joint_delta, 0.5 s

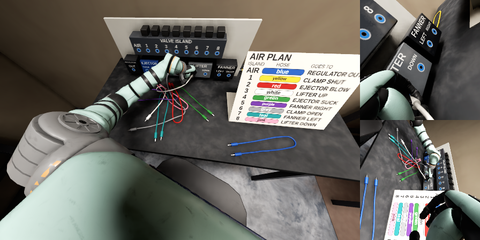R joints 18 144 -15 131 -12 36 78, 362 -271 292, 34 -9 -94, 25 97 0, 13, tips 14 22 90, 14 58 91, 5 36 62. L joints 34 43 -20 90 -157 65 168, 596 272 45, 20 1 -98, -92 34 -18, 0, tips 15 -30 90, 15 -48 92, 5 -37 63. Torso joints 275. Base. Head 30 56. Camera 99 35 535, 41 28 -87, 50 -87 -5

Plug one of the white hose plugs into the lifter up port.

R500500500500500500500499t500500500i500500500m500500500 L503498499497498501500500t500498500i499501499m500500501 B500500500
